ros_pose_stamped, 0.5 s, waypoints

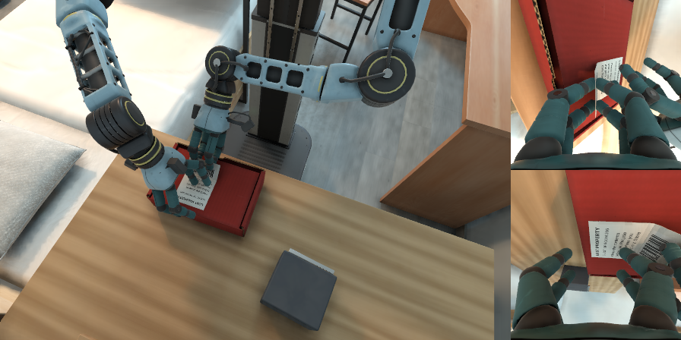R 558 -13 109, 5 48 -88, -100 -2 -7, 63, tips 19 -40 131, 19 40 131, -19 40 131, -19 -40 131. L 468 -28 97, 69 0 -72, 72 0 69, 0, tips 19 5 130, 19 -5 131, -19 -4 131, -19 6 130. Base. Camera 742 174 699, -44 -12 -89, -34 94 4
right_pose: {position: {x: 0.5578, y: -0.0135, z: 0.1086}, orientation: {x: -0.698, y: 0.672, z: 0.150, w: 0.196}}
right_gripper: {position: 0.0634}
right_thumb: {thumb_x: 0.0187, thumb_y: -0.0399, thumb_z: 0.1309}
right_index: {index_x: 0.0186, index_y: 0.0398, index_z: 0.1312}
right_middle: {middle_x: -0.0186, middle_y: 0.0398, middle_z: 0.1311}
right_ring: {ring_x: -0.0186, ring_y: -0.0398, ring_z: 0.1314}
left_pose: {position: {x: 0.4675, y: -0.0281, z: 0.0972}, orientation: {x: 0.656, y: 0.655, z: 0.265, w: 0.264}}
left_gripper: {position: 0.0000}
left_thumb: {thumb_x: 0.0189, thumb_y: 0.0051, thumb_z: 0.1299}
left_index: {index_x: 0.0186, index_y: -0.0047, index_z: 0.1308}
left_middle: {middle_x: -0.0186, middle_y: -0.0044, middle_z: 0.1305}
left_ring: {ring_x: -0.0186, ring_y: 0.0056, ring_z: 0.1301}
base: {forward: 0.0000, left: 0.0000, turn_left: 0.000}

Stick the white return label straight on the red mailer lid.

right_pose: {position: {x: 0.5557, y: -0.0137, z: 0.0942}, orientation: {x: -0.699, y: 0.673, z: 0.148, w: 0.192}}
right_gripper: {position: 0.0638}
right_thumb: {thumb_x: 0.0187, thumb_y: -0.0400, thumb_z: 0.1317}
right_index: {index_x: 0.0186, index_y: 0.0401, index_z: 0.1312}
right_middle: {middle_x: -0.0186, middle_y: 0.0400, middle_z: 0.1311}
right_ring: {ring_x: -0.0186, ring_y: -0.0400, ring_z: 0.1316}
left_pose: {position: {x: 0.4669, y: -0.0282, z: 0.0974}, orientation: {x: 0.657, y: 0.655, z: 0.264, w: 0.263}}
left_thumb: {thumb_x: 0.0188, thumb_y: -0.0150, thumb_z: 0.1182}
left_index: {index_x: 0.0186, index_y: 0.0282, index_z: 0.1048}
left_middle: {middle_x: -0.0186, middle_y: 0.0273, middle_z: 0.1068}
left_ring: {ring_x: -0.0186, ring_y: -0.0243, ring_z: 0.1085}
base: {forward: 0.0002, left: -0.0003, turn_left: 0.000}
